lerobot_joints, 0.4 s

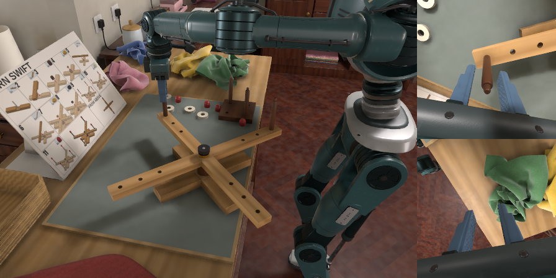R joints 88 67 -79 110 92 -98 147, 422 -319 249, 0 0 -100, 97 -24 0, 34. L joints 93 13 -107 57 -78 78 -122, 588 100 161, 0 0 -100, -28 96 0, 34. Torso joints 479. Base. Camera 272 927 645, 17 -79 -59, -98 -21 0
{"right_j1.pos": 87.6, "right_j2.pos": 66.9, "right_j3.pos": -79.1, "right_j4.pos": 109.7, "right_j5.pos": 91.8, "right_j6.pos": -98.4, "right_j7.pos": 146.7, "right_grip.pos": 31, "left_j1.pos": 93.3, "left_j2.pos": 13.5, "left_j3.pos": -106.9, "left_j4.pos": 57.1, "left_j5.pos": -78.3, "left_j6.pos": 78.3, "left_j7.pos": -121.9, "left_grip.pos": 31, "t1.pos": 479.5, "forward.pos": 0.0, "left.pos": 0.0, "turn_left.pos": 0.0}

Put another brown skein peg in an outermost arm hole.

{"right_j1.pos": 87.6, "right_j2.pos": 66.9, "right_j3.pos": -79.1, "right_j4.pos": 109.8, "right_j5.pos": 91.8, "right_j6.pos": -98.4, "right_j7.pos": 146.8, "right_grip.pos": 31, "left_j1.pos": 95.0, "left_j2.pos": 14.0, "left_j3.pos": -106.3, "left_j4.pos": 58.2, "left_j5.pos": -77.7, "left_j6.pos": 79.9, "left_j7.pos": -121.5, "left_grip.pos": 31, "t1.pos": 479.5, "forward.pos": -0.1, "left.pos": 0.1, "turn_left.pos": 0.0}
